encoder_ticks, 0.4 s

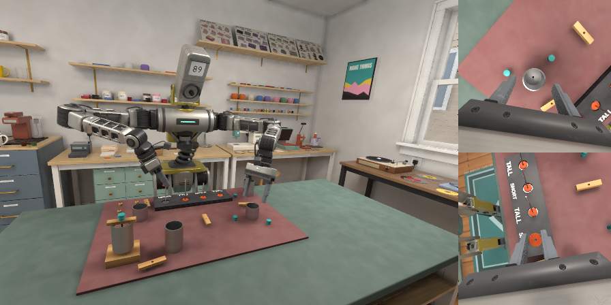R joints 99 61 -109 120 -73 54 -40, 372 -138 949, -1 50 -87, 100 1 0, 25. L joints 89 39 -97 79 -83 66 -21, 558 168 933, 16 -26 -95, -86 -51 0, 71. Torso joints 419. Base. Camera 1206 -222 1269, -90 38 -22, 38 92 6
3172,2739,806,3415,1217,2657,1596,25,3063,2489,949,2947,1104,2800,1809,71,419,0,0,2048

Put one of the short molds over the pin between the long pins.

3128,2729,789,3402,1180,2618,1587,20,3034,2465,944,2918,1092,2774,1802,71,419,0,0,2048
